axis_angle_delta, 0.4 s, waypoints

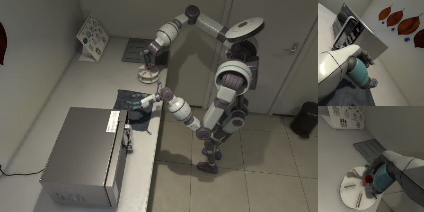R 731 5 154, 0 0 -100, 59 -81 0, 44, tips 21 26 153, 34 90 155, 9 90 155. L 648 481 191, 97 0 -26, 0 -100 0, 56, tips 21 -20 153, 34 -96 154, 9 -96 154. Base. Camera 40 1543 1439, 24 -64 -73, -93 -37 2

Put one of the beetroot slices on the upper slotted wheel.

right position: 1.0 -14.7 1.3; rotation: 0.00 0.01 1.00 20.1; gripper: 4.4; thumb: 0.0 0.0 0.0; index: 0.0 0.0 0.0; middle: 0.0 0.0 0.0
left position: -0.1 0.0 0.0; gripper: 5.6; thumb: 0.0 -0.1 0.0; index: 0.0 0.0 0.0; middle: 0.0 0.0 0.0
base: 0.0 0.0 0.0
